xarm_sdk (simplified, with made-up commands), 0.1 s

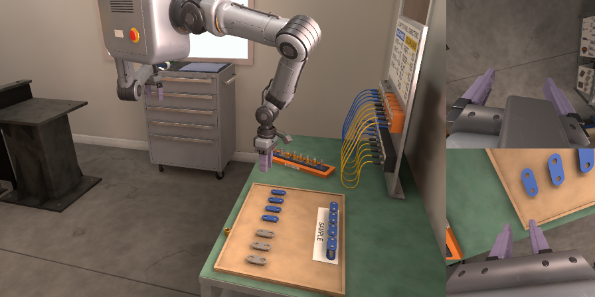R 184 -402 936, 0 0 -100, -98 -21 0, 32. L 361 501 1008, 0 0 -100, 0 -100 0, 94. Base. Camera -777 -1092 1539, 66 63 -41, 68 -73 -2
right.set_servo_cartesian([183.5, -401.7, 935.8, -179.8, -0.1, -78.1])
right.set_gripper_position(293)
left.set_servo_cartesian([360.6, 500.5, 1007.6, 179.9, 0.0, 0.0])
left.set_gripper_position(850)
base.move(0.0, 0.0, 0.0)

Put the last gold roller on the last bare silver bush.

right.set_servo_cartesian([131.7, -413.4, 934.7, -179.8, -0.1, -76.6])
left.set_servo_cartesian([360.6, 500.5, 1007.6, 180.0, 0.0, 0.0])
base.move(0.0, 0.1, 0.0)
